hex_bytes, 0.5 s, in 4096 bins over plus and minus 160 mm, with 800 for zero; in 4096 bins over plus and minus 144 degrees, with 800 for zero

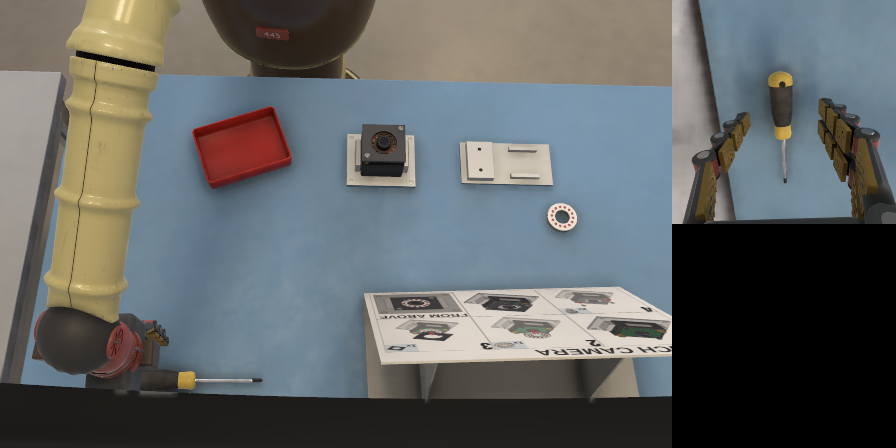R -257 949 129, 0 100 0, -1 0 100, 79. Base. Camera 1029, 1 94 35, 100 -1 0

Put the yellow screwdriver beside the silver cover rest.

7D37DEA6D800800800949800800800
